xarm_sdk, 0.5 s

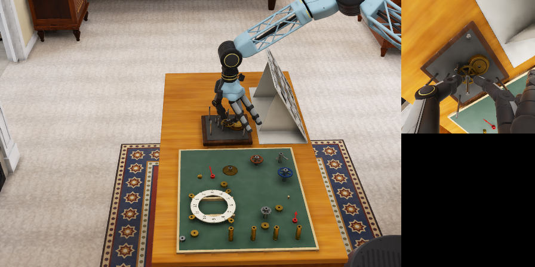R 835 -178 78, 0 0 -100, -89 45 0, 22, tips 0 -24 176, 30 124 157, 0 21 178, -30 121 160. Camera 600 1388 1205, 17 -78 -61, -98 -21 -1
arm.set_servo_cartesian([834.7, -177.8, 77.8, 179.9, -0.1, -116.8])
arm.set_gripper_position(123)
arm.move_thumb(0.0, -24.0, 175.9)
arm.move_index(30.3, 124.4, 157.1)
arm.move_middle(0.0, 21.4, 178.3)
arm.move_ring(-30.3, 121.4, 160.0)

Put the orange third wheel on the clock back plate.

arm.set_servo_cartesian([834.4, -177.7, 128.9, 179.8, -0.1, -116.8])
arm.move_thumb(0.0, -24.5, 175.9)
arm.move_index(30.3, 124.6, 156.9)
arm.move_middle(0.0, 21.3, 178.3)
arm.move_ring(-30.3, 125.8, 155.7)
